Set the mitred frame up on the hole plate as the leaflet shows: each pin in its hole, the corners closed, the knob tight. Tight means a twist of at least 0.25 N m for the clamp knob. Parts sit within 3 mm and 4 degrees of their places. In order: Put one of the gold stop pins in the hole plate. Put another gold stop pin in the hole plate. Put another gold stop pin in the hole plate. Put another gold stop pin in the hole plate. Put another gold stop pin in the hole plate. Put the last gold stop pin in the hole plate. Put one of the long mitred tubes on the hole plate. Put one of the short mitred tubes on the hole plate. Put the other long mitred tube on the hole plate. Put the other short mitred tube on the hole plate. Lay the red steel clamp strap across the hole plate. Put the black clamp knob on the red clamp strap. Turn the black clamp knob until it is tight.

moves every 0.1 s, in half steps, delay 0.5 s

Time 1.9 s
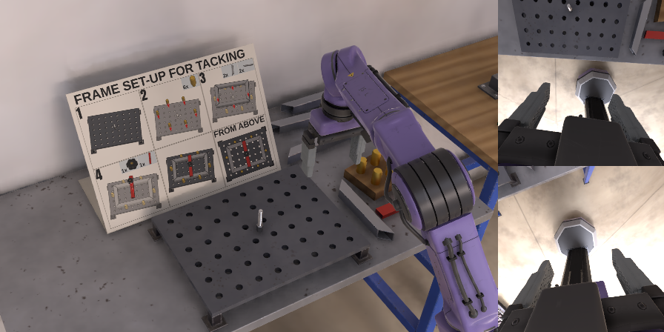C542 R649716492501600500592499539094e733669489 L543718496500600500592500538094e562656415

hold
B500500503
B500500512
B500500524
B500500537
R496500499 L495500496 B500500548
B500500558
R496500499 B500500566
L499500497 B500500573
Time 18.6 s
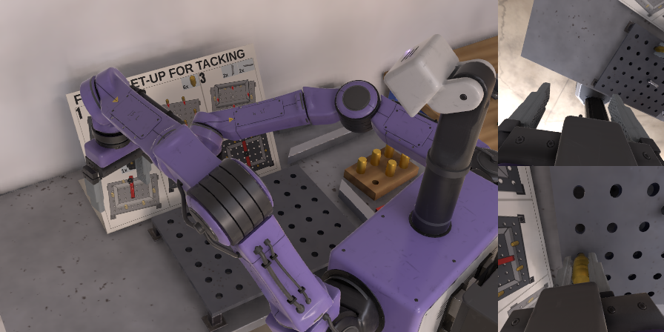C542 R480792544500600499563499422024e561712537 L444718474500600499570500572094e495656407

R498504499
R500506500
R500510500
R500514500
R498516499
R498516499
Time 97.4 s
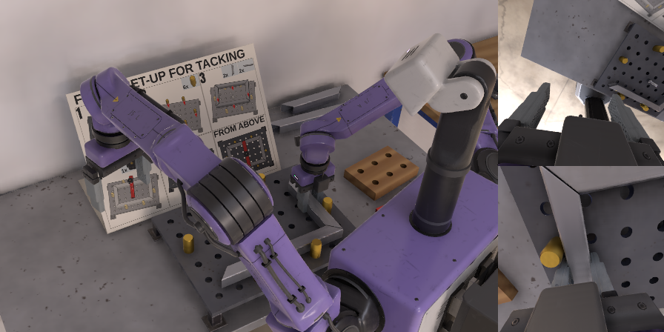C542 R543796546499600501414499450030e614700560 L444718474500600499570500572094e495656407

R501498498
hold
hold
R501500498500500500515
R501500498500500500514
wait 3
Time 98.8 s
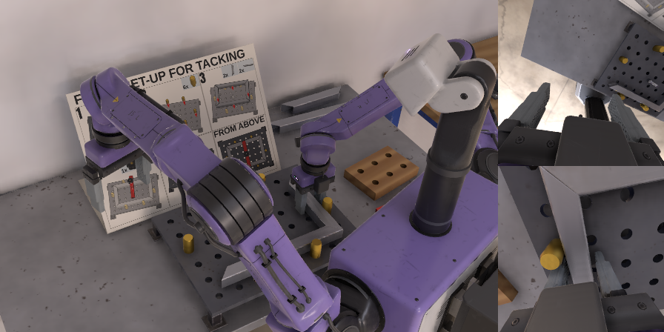C542 R543796545499600501414499450044e614700560 L444718474500600499570500572094e495656407

R506438511500482500500
R508446523498468499500
R512456535498460499500
R514468545500454500500
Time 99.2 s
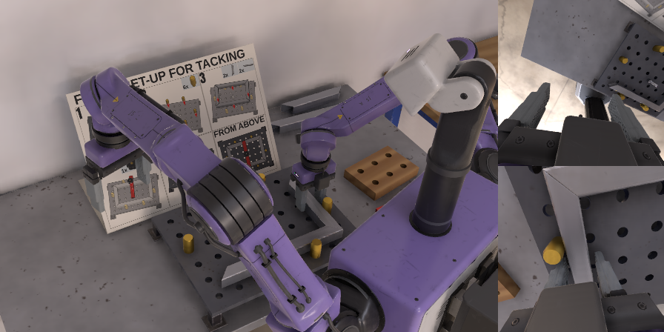C542 R543792545499600501414499450044e615699560 L444718474500600499570500572094e495656407

R517480550501452498500
R520488553501452498500
R519496555501452498500
R520496558500452500500
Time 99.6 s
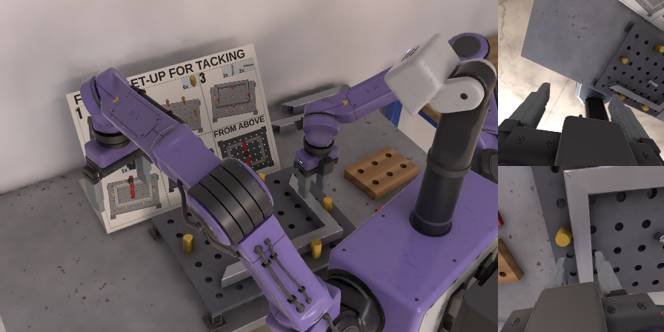C542 R544783547499600500420499440044e619695558 L444718474500600500570500572094e495656407

R522498558500452500500
R522498558500450500500
R523500557500450500500
R523502555500450500500
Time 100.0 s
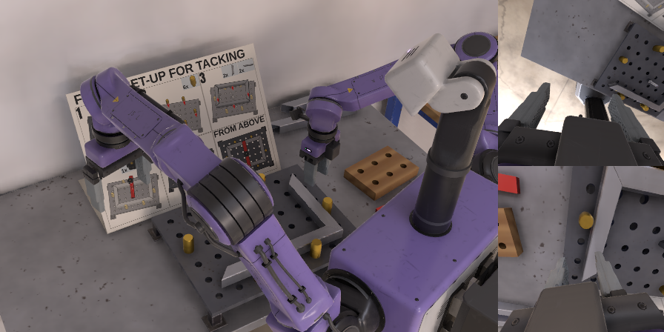C542 R546779556499600500439499421044e624694558 L444718474500600500570500572094e495656407

R524502553502452501500
R523502555502452501500
R521500556502452501500
R521498554501452498500
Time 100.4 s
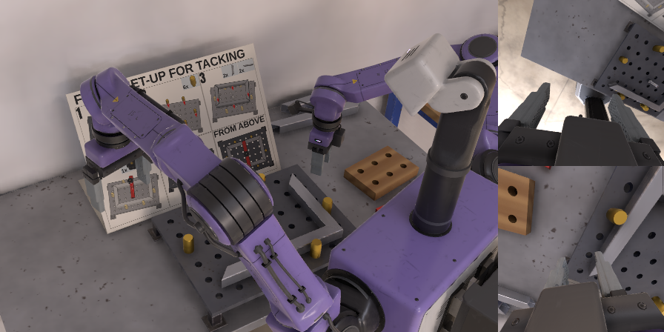C542 R550779565499600499463499407044e628695557 L444718474500600500570500572094e495656407

R521498554501452498500
R520498551501452498500
R518500552500452500500
R518500552500450500500
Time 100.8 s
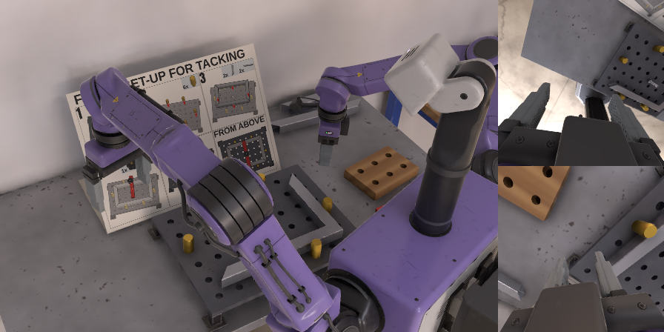C542 R553779574499600499490499400044e631696557 L444718474500600500570500572094e495656407

R520500553500450500500
R521500554500452500500
R522500552500454500500
R518500546500460500500
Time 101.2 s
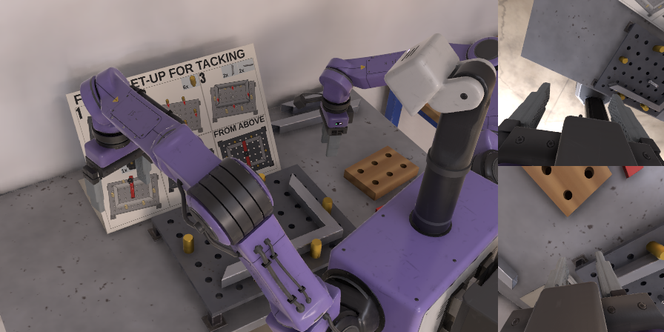C542 R556779583500600499518499402044e632696557 L444718474500600500570500572094e495656407

R515500538502466501500
R507500525502478501500
hold
R500500504
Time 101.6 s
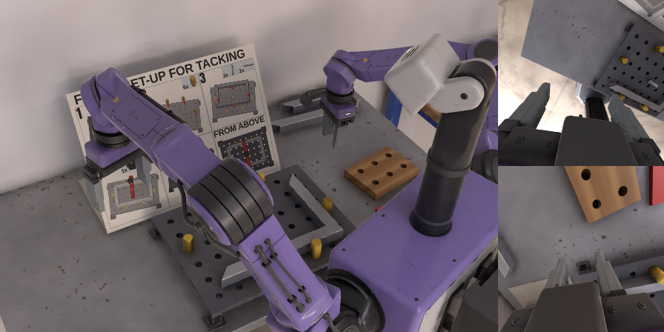C542 R559779592500600499544499410044e632697557 L444718474500600500570500572094e495656407

hold
hold
B501500500
B507500496
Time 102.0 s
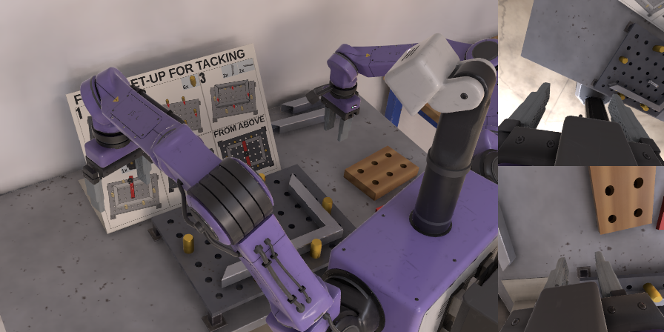C542 R562779598500600499560500420044e631698558 L444718474500600499570500572094e495656407

B519500490
B533500482
B546499475
R497506507 B555498468
R500504506 B562498466
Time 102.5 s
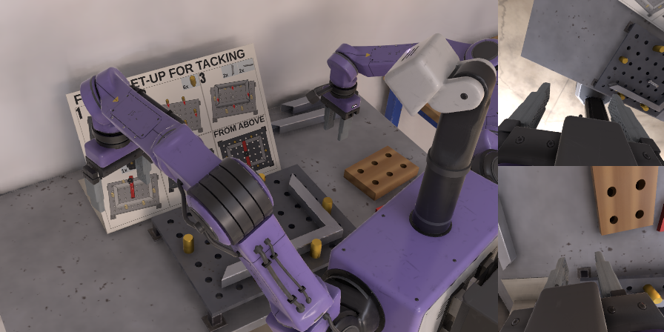C542 R561779598499600500560500420044e631698558 L444718474500600500570500572094e495656407

L502500505 B566498466
B566498467
B562498467
L500500500 B555498472
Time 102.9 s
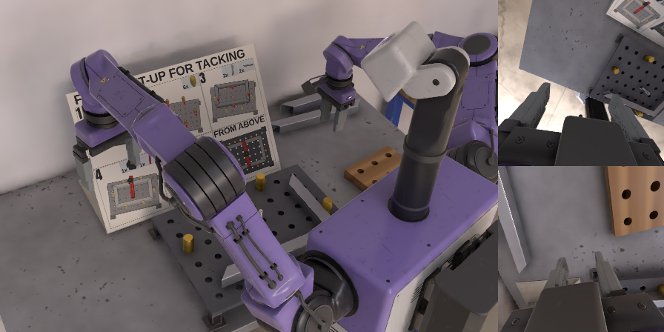C542 R559779609499600500556500417044e628698564 L436718490500600500573500568094e486656418

B546499477
R504498495500500500500 B534499484
R500496494 L502496490 B519499491
L502496490
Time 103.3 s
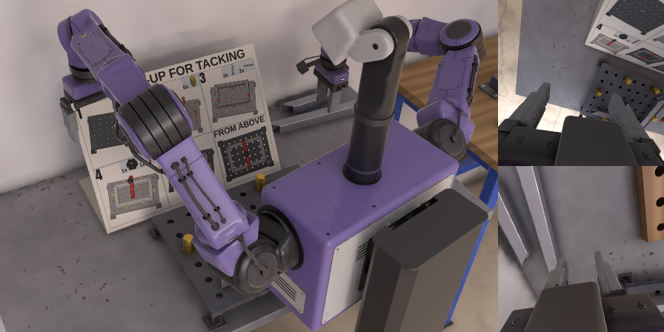C542 R558779630499600500548500412044e622698578 L424719525500600499579500561094e467656447

hold
hold
hold
hold
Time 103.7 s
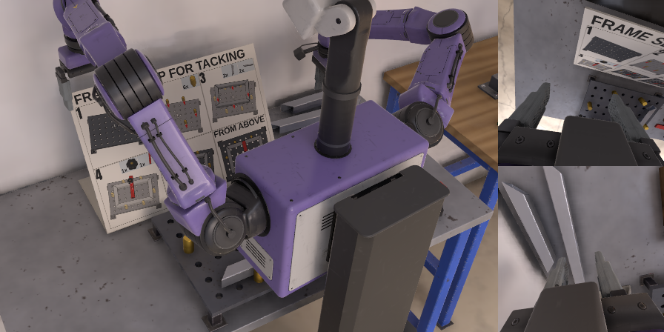C542 R558780645500600499543499410044e618698589 L418719548500600499583501556094e454656470

hold
hold
hold
hold
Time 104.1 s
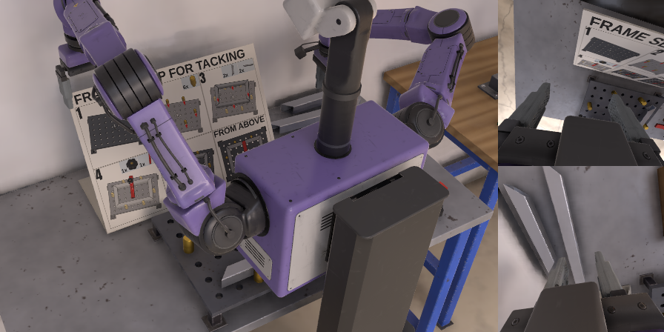C542 R558779644500600500542500409044e618698590 L418718546500600500583500556094e453656471

hold
hold
R499508504 B500500500
R497518507
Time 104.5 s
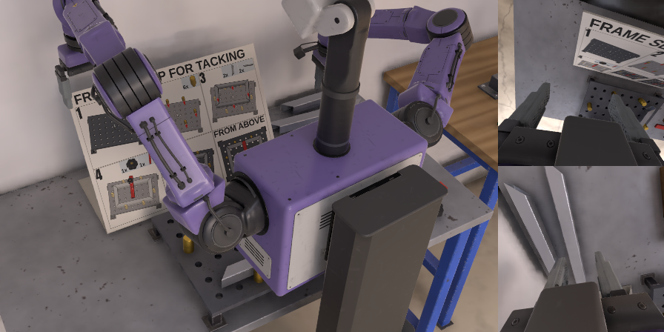C542 R558779644500600499543500410044e618698591 L418718547500600499583500556094e453656471

R495528513
R493538517
R490550524
R492564525
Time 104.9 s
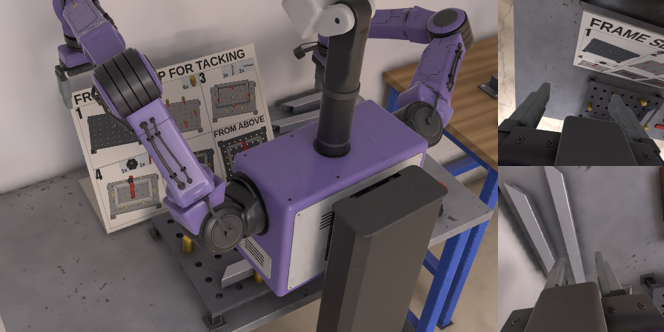C542 R558779644500600499543500410044e618698591 L418718547500600499583500556094e453656471

R494576521
R496582516
R498580510
R500574506
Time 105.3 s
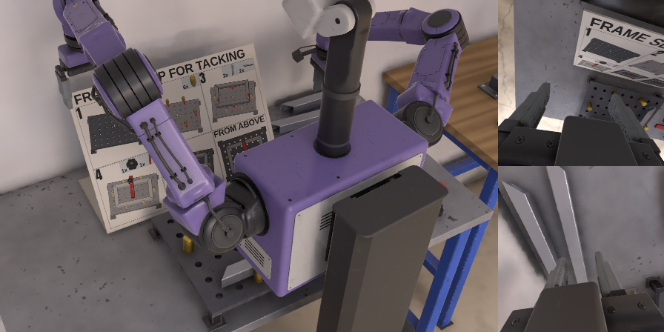C542 R557784646500600499543499410044e615699592 L418718547500600500583500556094e453656471

R501562503
R500550500
R503536499
R501524498
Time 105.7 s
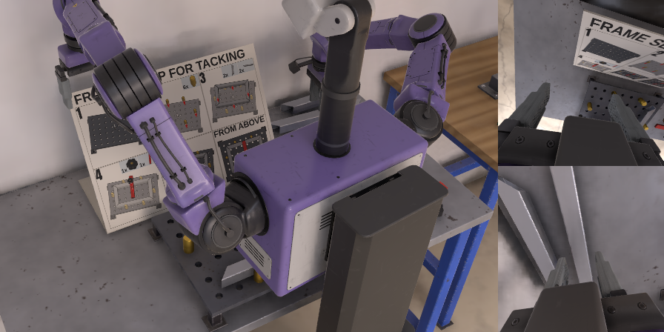C542 R556796650500600499543499410044e610704595 L418718547500600500583500556094e453656471

hold
hold
hold
hold
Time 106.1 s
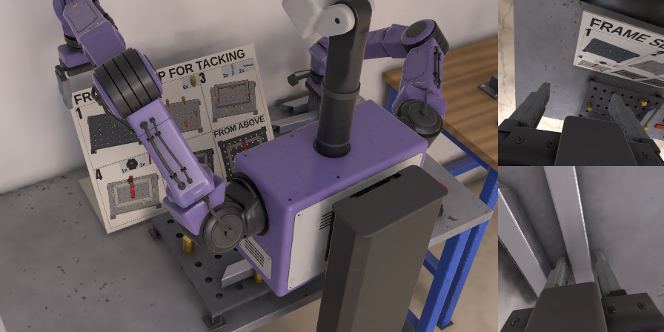C542 R556806650500600499543499409044e607709597 L418718547500600500583500556094e453656471

R502500501500500500460
R502500501500500500460
R500500500500500500460
R500500500500500500490
R500500500500500500490
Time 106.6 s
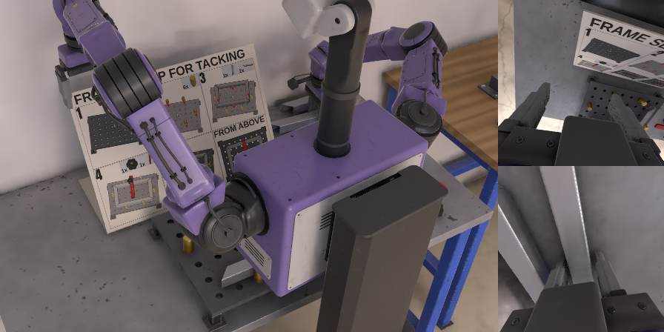C542 R556809650500600499543500410044e606711597 L418718547500600500583500556094e453656471

R500500500500500500490
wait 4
R500494500
R501486498
R500474500
R499460502
R498446499
R500432494
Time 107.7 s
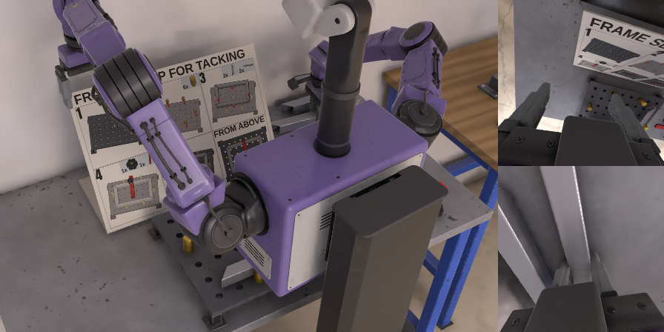C542 R556809650500600499543500410030e606711597 L418718547500600500583500556094e453656471

R506422485
R510418474
R519420454
R525426432
